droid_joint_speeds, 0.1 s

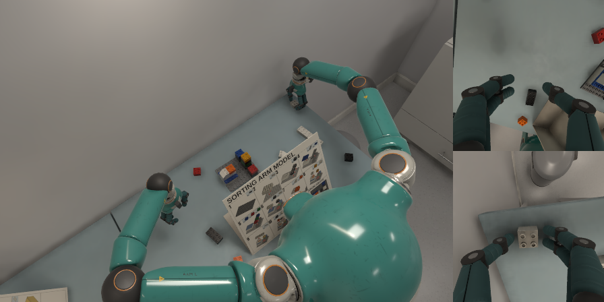R joints 90 60 -95 48 -71 70 9, 599 -433 822, 0 0 -100, -100 8 0, 46, tips 0 -32 146, 12 31 147, -12 31 146. L joints 122 86 -114 114 -75 69 -26, 433 315 953, 0 0 -100, 34 -94 0, 46, tips 0 32 146, 12 -31 147, -12 -31 147. Torso joints 456. Base. Camera 4 304 1932, 46 -24 -86, -59 -80 -9

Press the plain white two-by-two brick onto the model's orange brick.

[0.00, 0.00, 0.00, 0.00, 0.00, 0.00, 0.00, 0.71, 0.000, 0.000, 0.000, 0.000, 0.000, 0.000, 0.000, 0.000, 0.000, 0.00, 0.00, 0.00, 0.00, 0.00, 0.00, 0.00, 0.64, 0.000, 0.000, 0.000, 0.000, 0.000, 0.000, 0.000, 0.000, 0.000, 0.000, 0.000, 0.000, 0.00]
